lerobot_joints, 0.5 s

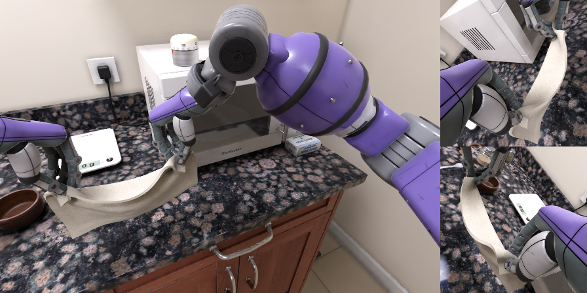R joints 98 45 -50 115 74 -86 22, 499 -104 167, 0 0 -100, 77 64 0, 0, tips 16 42 122, 21 58 125, 4 56 124, -13 52 121. L joints 118 47 -75 114 80 -72 29, 500 75 168, 0 0 -100, -77 64 0, 0, tips 17 -44 121, 21 -59 125, 4 -55 124, -12 -52 122. Torso joints 423. Camera 170 -37 413, 75 -35 -56, -42 -91 0
{"right_j1.pos": 98.3, "right_j2.pos": 45.0, "right_j3.pos": -49.6, "right_j4.pos": 115.0, "right_j5.pos": 74.3, "right_j6.pos": -85.7, "right_j7.pos": 21.8, "right_grip.pos": 0, "right_thumb_x.pos": 16.2, "right_thumb_y.pos": 41.8, "right_thumb_z.pos": 122.3, "right_index_x.pos": 20.6, "right_index_y.pos": 57.7, "right_index_z.pos": 124.8, "right_middle_x.pos": 3.8, "right_middle_y.pos": 56.3, "right_middle_z.pos": 124.3, "right_ring_x.pos": -12.5, "right_ring_y.pos": 52.4, "right_ring_z.pos": 121.5, "left_j1.pos": 117.9, "left_j2.pos": 46.9, "left_j3.pos": -74.8, "left_j4.pos": 114.0, "left_j5.pos": 80.2, "left_j6.pos": -71.6, "left_j7.pos": 28.8, "left_grip.pos": 0, "left_thumb_x.pos": 16.9, "left_thumb_y.pos": -44.1, "left_thumb_z.pos": 121.3, "left_index_x.pos": 21.0, "left_index_y.pos": -59.5, "left_index_z.pos": 125.4, "left_middle_x.pos": 4.0, "left_middle_y.pos": -55.2, "left_middle_z.pos": 124.4, "left_ring_x.pos": -12.0, "left_ring_y.pos": -52.0, "left_ring_z.pos": 121.7, "t1.pos": 422.8}

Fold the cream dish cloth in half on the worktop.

{"right_j1.pos": 99.0, "right_j2.pos": 42.1, "right_j3.pos": -50.8, "right_j4.pos": 114.8, "right_j5.pos": 72.5, "right_j6.pos": -86.3, "right_j7.pos": 24.0, "right_grip.pos": 0, "right_thumb_x.pos": 18.5, "right_thumb_y.pos": 63.2, "right_thumb_z.pos": 112.2, "right_index_x.pos": 19.9, "right_index_y.pos": 42.3, "right_index_z.pos": 118.6, "right_middle_x.pos": 4.4, "right_middle_y.pos": 49.5, "right_middle_z.pos": 121.2, "right_ring_x.pos": -12.5, "right_ring_y.pos": 52.3, "right_ring_z.pos": 121.5, "left_j1.pos": 117.4, "left_j2.pos": 49.8, "left_j3.pos": -73.9, "left_j4.pos": 114.2, "left_j5.pos": 81.7, "left_j6.pos": -71.6, "left_j7.pos": 25.9, "left_grip.pos": 0, "left_thumb_x.pos": 18.4, "left_thumb_y.pos": -62.9, "left_thumb_z.pos": 112.3, "left_index_x.pos": 19.7, "left_index_y.pos": -43.2, "left_index_z.pos": 119.0, "left_middle_x.pos": 4.5, "left_middle_y.pos": -48.6, "left_middle_z.pos": 121.3, "left_ring_x.pos": -12.0, "left_ring_y.pos": -52.0, "left_ring_z.pos": 121.7, "t1.pos": 422.6}
